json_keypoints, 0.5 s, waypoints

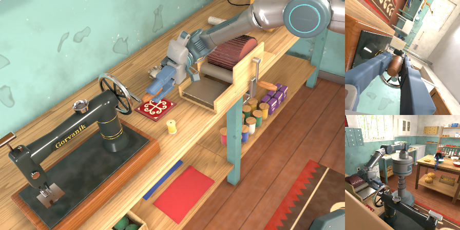R 349 -732 215, 99 4 -12, 11 20 97, 27. Camera 803 -160 772, -50 -55 -67, -65 75 -13
{"arm": {"points": [229.8, -737.6, 230.1, 346.1, -736.9, 192.6, 351.3, -727.6, 238.1]}}

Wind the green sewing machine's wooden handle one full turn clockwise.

{"arm": {"points": [225.1, -760.5, 270.4, 346.8, -759.4, 275.3, 338.9, -791.8, 300.3]}}
